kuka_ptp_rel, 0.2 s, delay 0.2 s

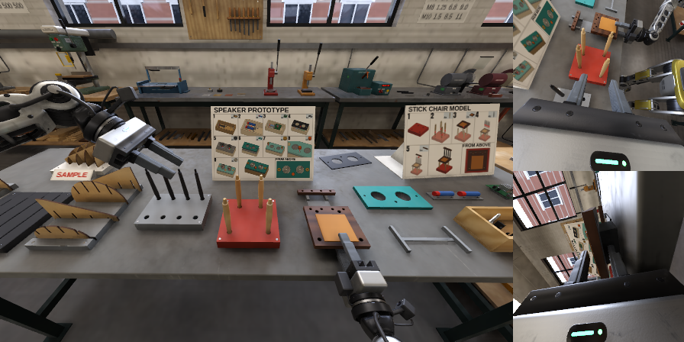R joints 8 60 -71 127 -70 -73 18, 384 -220 879, 100 -1 0, 0 0 -100, 34. L joints 94 64 -84 96 -45 72 -61, 449 188 1073, 1 -76 -64, -100 -1 -1, 40. Torso joints 395. Base. Head 0 35. Camera 128 0 1285, 82 0 -57, 0 -100 0

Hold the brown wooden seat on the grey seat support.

; hold
